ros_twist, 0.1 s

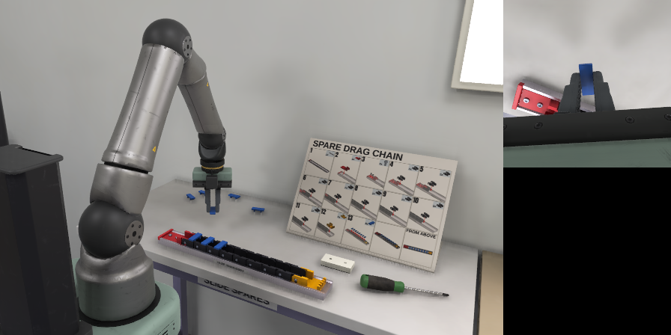R 492 73 79, 0 0 -100, 50 -87 0, 15. Base. Camera -469 -567 603, 83 45 -32, 48 -88 2

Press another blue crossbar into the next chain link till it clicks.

twist: {linear: {x: -0.091, y: -0.117, z: -0.005}, angular: {x: 0.00, y: -0.03, z: -0.66}}
gripper: {position: 0.000}
cmd_vel: {linear: {x: 0.000, y: 0.000}, angular: {z: 0.00}}
